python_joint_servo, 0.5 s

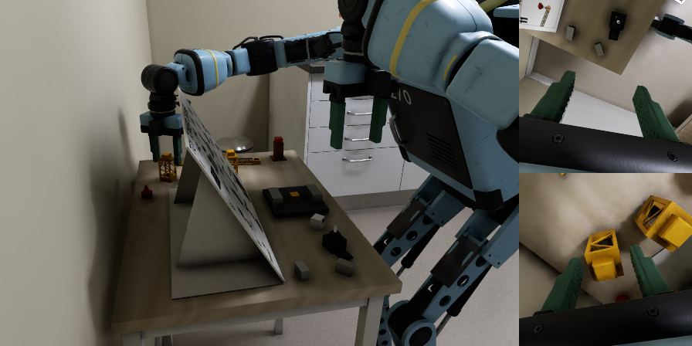R joints 106 23 -83 52 80 -85 -29, 662 -238 62, 0 0 -100, -84 54 0, 54. L joints 110 52 -61 133 -78 111 1, 363 224 249, 0 1 -100, -98 -17 0, 66. Torso joints 392. Base. Camera 668 781 456, -23 -89 -40, -97 25 1
right.servo_j([1.851, 0.409, -1.441, 0.904, 1.396, -1.486, -0.515])
right.gripper.move(0.054)
left.servo_j([1.927, 0.916, -1.067, 2.313, -1.354, 1.929, 0.019])
left.gripper.move(0.066)
torso.move(0.392)
base.move(0.000, 0.000, 0.000)

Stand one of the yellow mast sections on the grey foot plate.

right.servo_j([1.830, 0.400, -1.441, 0.886, 1.385, -1.464, -0.525])
right.gripper.move(0.046)
